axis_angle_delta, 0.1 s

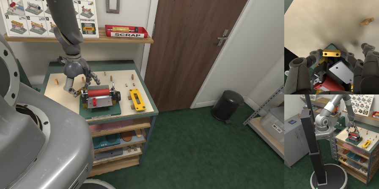R 443 284 877, 0 0 -100, 100 0 0, 50, tips 0 -38 176, 30 99 174, 0 35 178, -30 99 175. Base. Camera 65 -191 1374, 70 26 -66, 45 -88 13

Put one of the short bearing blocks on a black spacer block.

position: -0.4 -0.6 5.3; rotation: 0.01 -0.02 1.00 4.6; gripper: 3.5; thumb: 0.0 1.5 -0.3; index: 0.0 -0.4 0.1; middle: 0.0 -2.3 -0.6; ring: 0.0 -0.3 0.1
base: 0.0 0.0 0.0
